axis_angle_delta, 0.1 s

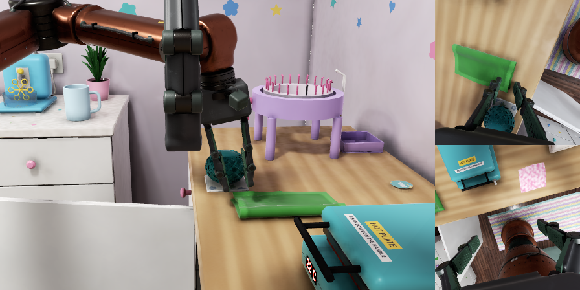R 510 26 1041, 0 0 -100, 0 -100 0, 138. L 619 436 824, 20 1 -98, -98 -2 -20, 34. Camera 504 -363 1145, 9 95 -30, 100 -9 1

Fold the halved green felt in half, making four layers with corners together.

right position: 0.0 0.0 0.0
left position: 0.1 0.1 -2.4; rotation: -0.01 -1.00 0.01 0.1
